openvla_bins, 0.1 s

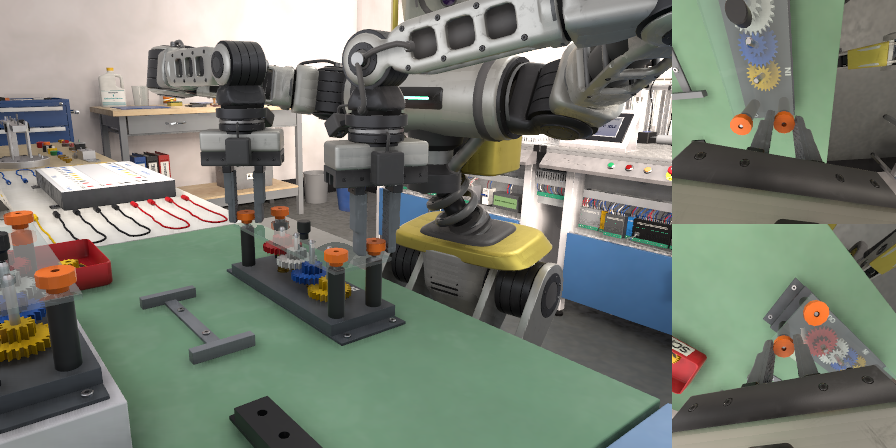R -131 -15 789, 1 97 26, 100 0 -2, 26. L 46 22 645, 0 97 26, 95 -8 29, 26. Base. Camera 285, 0 -97 -26

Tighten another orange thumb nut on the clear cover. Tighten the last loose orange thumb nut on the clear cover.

128 128 128 128 128 128 0 128 128 128 128 128 128 0 128 128 128
